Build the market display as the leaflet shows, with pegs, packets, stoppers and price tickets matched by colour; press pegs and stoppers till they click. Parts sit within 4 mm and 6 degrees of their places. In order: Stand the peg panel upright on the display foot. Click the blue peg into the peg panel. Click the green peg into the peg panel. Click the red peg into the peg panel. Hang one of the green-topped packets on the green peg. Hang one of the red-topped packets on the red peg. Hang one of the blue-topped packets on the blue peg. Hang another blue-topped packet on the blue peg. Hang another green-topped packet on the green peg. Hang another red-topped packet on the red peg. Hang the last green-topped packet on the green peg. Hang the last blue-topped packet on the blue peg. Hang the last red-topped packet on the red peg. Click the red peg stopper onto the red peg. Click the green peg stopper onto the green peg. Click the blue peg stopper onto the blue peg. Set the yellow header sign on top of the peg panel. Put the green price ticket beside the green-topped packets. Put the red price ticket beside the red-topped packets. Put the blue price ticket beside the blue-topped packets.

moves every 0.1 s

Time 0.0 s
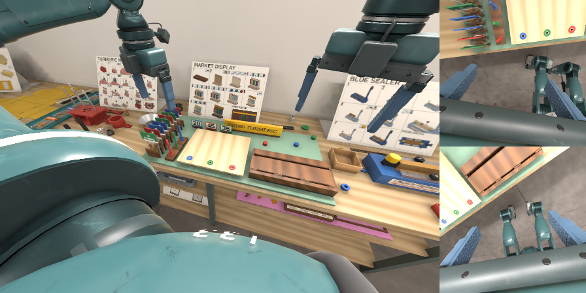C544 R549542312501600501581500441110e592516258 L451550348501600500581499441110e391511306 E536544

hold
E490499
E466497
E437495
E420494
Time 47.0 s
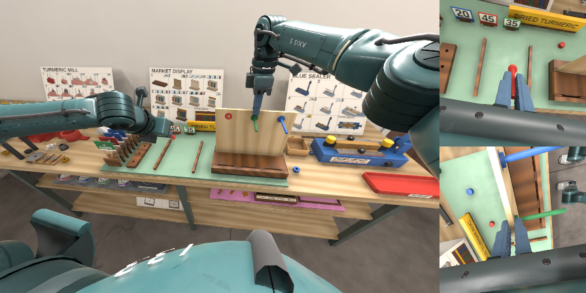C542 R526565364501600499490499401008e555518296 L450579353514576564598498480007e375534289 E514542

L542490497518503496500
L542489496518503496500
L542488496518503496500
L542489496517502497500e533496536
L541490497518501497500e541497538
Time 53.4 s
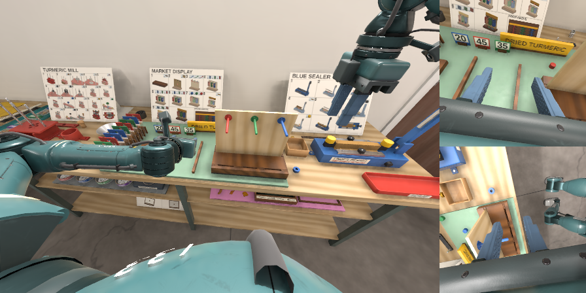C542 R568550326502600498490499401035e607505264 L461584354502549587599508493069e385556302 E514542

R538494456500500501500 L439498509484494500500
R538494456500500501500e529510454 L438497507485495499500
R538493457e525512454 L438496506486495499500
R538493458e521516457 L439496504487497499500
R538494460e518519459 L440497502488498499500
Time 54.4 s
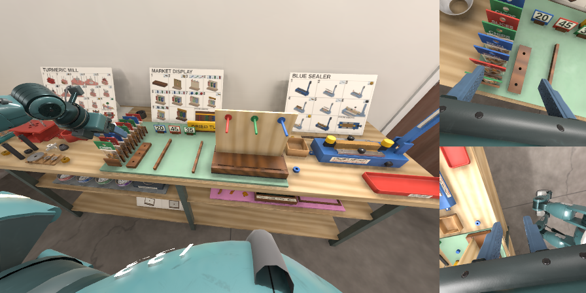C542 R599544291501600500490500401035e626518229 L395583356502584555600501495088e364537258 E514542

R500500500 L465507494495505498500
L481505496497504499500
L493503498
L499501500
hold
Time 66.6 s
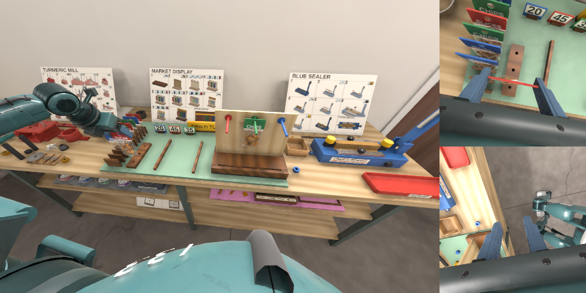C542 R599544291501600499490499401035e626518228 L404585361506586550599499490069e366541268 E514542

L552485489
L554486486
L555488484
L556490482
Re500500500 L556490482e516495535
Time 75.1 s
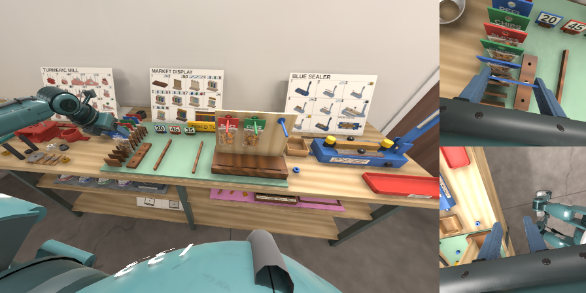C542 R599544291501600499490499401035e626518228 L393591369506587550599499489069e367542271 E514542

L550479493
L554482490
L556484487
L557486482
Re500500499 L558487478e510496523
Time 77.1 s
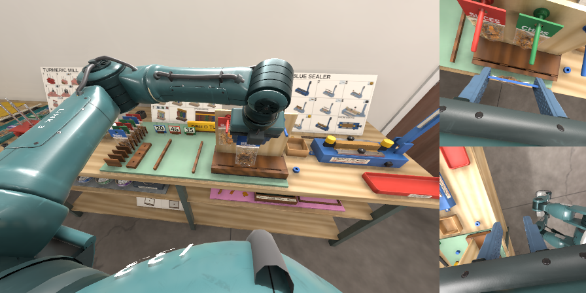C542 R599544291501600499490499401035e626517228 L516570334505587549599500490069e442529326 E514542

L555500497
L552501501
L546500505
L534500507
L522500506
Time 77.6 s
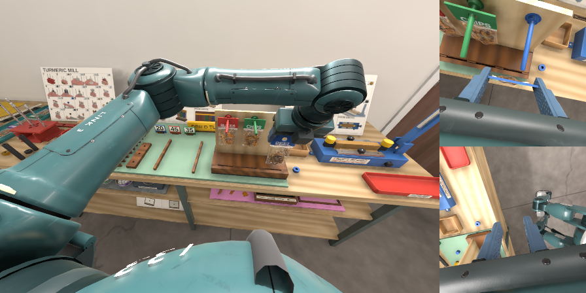C542 R599544291501600499490499401035e626517228 L543570335505587549599500490069e466530322 E514542

L511500505
hold
hold
hold
L501501508
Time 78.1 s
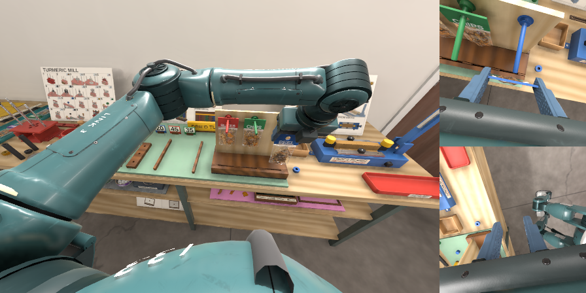C542 R599544291501600499490499401035e626517228 L545570336506587550599499489069e468530321 E514542

L502502517e499498500
L503501522
L503499523
L503500523
L502500524
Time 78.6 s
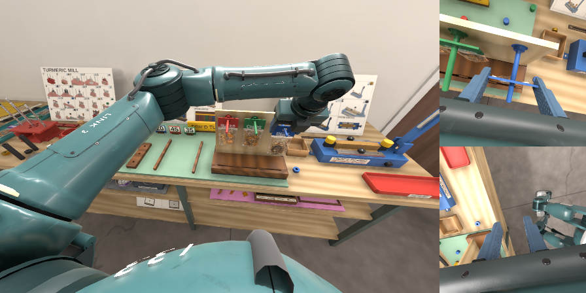C542 R599544291501600499490499401035e626518228 L546570348506587549599499489069e469530321 E514542

L502500522
L502499519
L502499513
L501500508
hold
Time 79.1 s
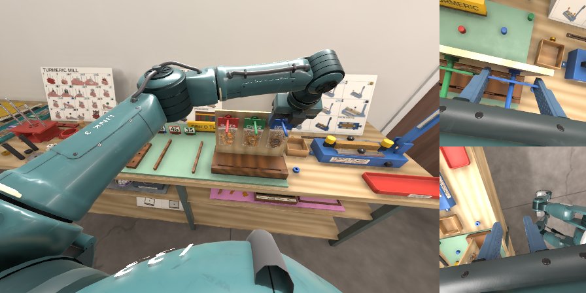C542 R599544291501600499490499401035e626518228 L547570356506587550599499489069e470531321 E514542

L500500501
hold
hold
L500500500500500500514
L500500500500500500510
hold
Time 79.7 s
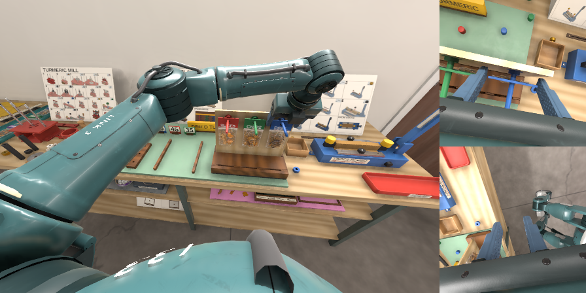C542 R599544291501600499490499401035e626518228 L547570356506587550599499489079e470531321 E514542

hold
hold
hold
L499497498
L497487487
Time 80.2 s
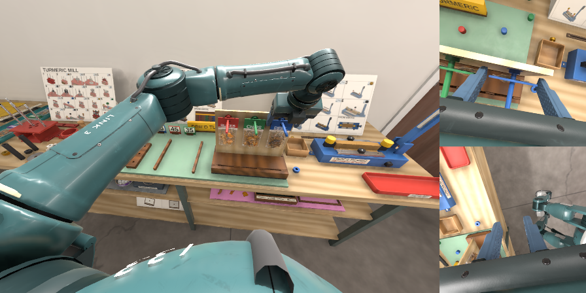C542 R599544291501600499490499401035e626517228 L547569355506587550599499489079e470531321 E514542

L492476477
L478475478e477485505
L463481486e463488509
L449488497e450494511
L441494504e442498509
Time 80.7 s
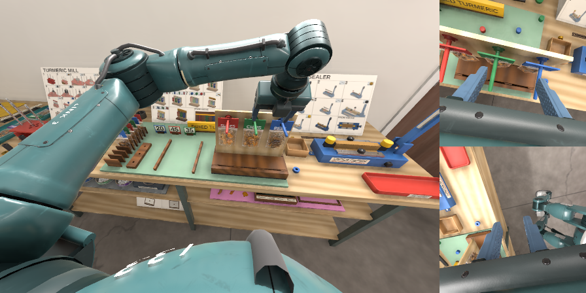C542 R599544291501600499490499401035e626518228 L529559348507586550599499489079e455525324 E514542

L437496506
L437497506
L437498506
L436498507
L436499508e438506485
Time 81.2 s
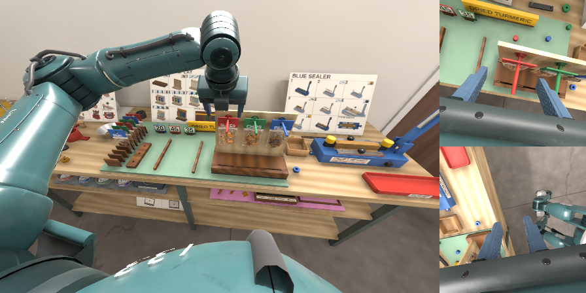C542 R599544291501600499490499401035e626517228 L498557350506586550599499489079e422527323 E514542

L436502509500500500509e440507479
L437505510e443511475
L438509510e447514471
L438513511e451515467
L439515512e454514463
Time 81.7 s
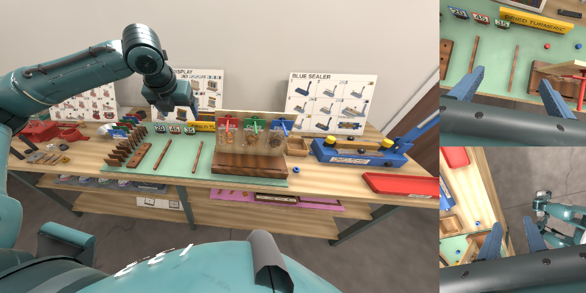C542 R599544291501600499490499401035e626517228 L461562356507586550599499489088e392534309 E514542

L441517514
L442518515
L441519515
L441518514
L442518513
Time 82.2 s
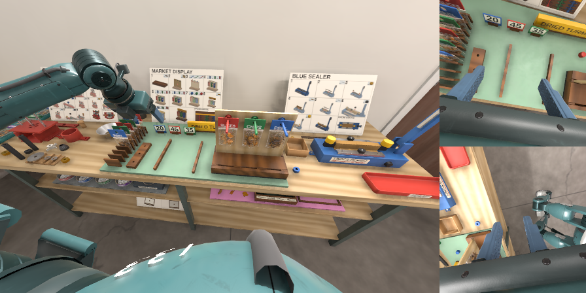C542 R599544291501600499490499401035e626518228 L429572364507586550599499489088e374540288 E514542

L442518514
L441519514
L441519513
L442518512
L446517512
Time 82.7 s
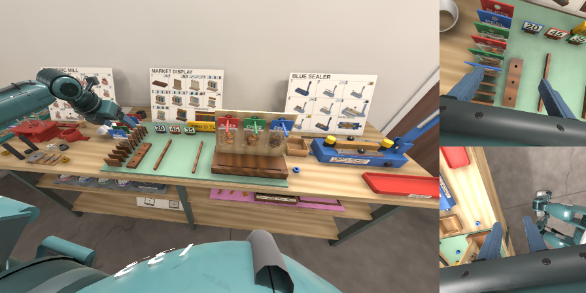C542 R599544291501600499490499401035e626518228 L397582371507586550599499489088e368542275 E514542

L457514509
L471509506
L485504503
hold
hold
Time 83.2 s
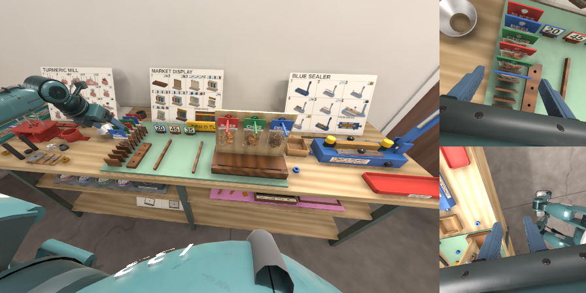C542 R599544291501600499490499401035e626518228 L387585373507586550599499489088e367542273 E514542

hold
hold
L501509503
L501518506
L501521506
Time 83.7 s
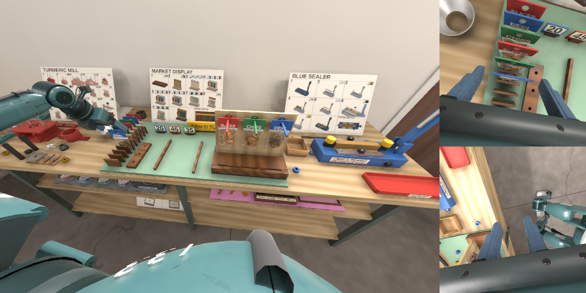C542 R599544291501600499490499401035e626517228 L387590375507586550599499489088e368542274 E514542

L501518505
L501513504
L501507503500499500474
L500503501
L500502500
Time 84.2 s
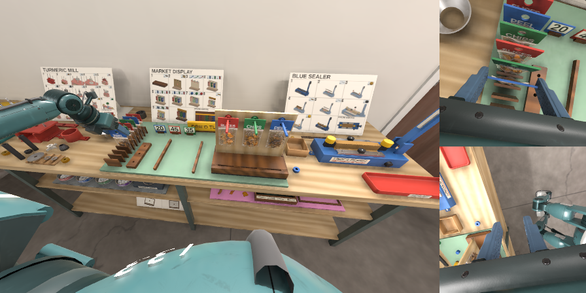C542 R599544291501600499490499401035e626517228 L387595377506586550599499490071e368543276 E514542

hold
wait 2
L500500500500501500492
hold
hold
L514490499
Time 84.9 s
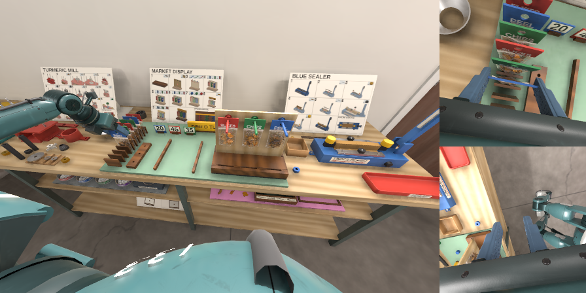C542 R599544291501600499490499401035e626517228 L387595377507586550599499489069e368543276 E514542

L529480498
L541476496
L546479494
L550482490e505497514
Re500499499 L552483486e506495514
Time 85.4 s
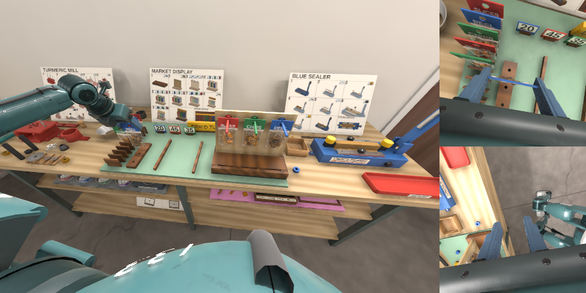C542 R599544291501600499490499401035e626517228 L406585374506586550599499489069e370543281 E514542

L553486481
L554488477
L553491473499500500500
L552491472
L552491472
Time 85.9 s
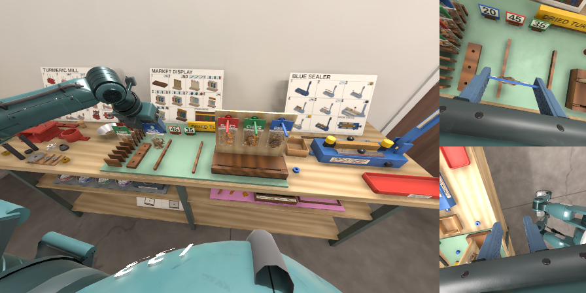C542 R599544291501600499490499401035e626517228 L435578362506586550599499489069e375541290 E514542

L553491472e521494529
L553490472e527491533
L554490473e533489536
L555491474
L555492475
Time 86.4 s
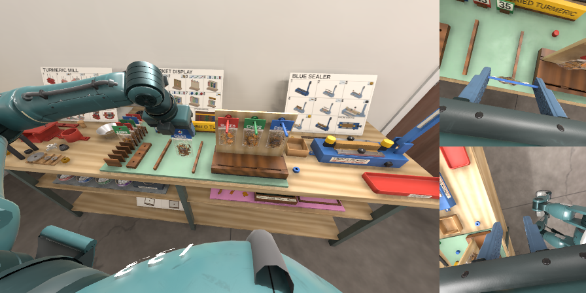C542 R599544291501600499490499401035e626517228 L467573346506586550599499489069e391537308 E514542

L554493478
L554494482
L553496485e556489524
L553497487
L553499490
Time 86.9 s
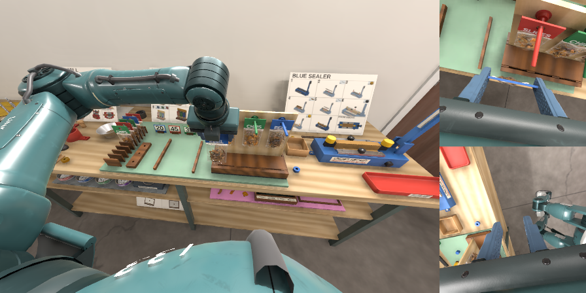C542 R599544291501600499490499401035e626517228 L496569336506587550599500490069e420532324 E514542

L553500493
L553501495
L552500496
L552500497e550495497
L551500499
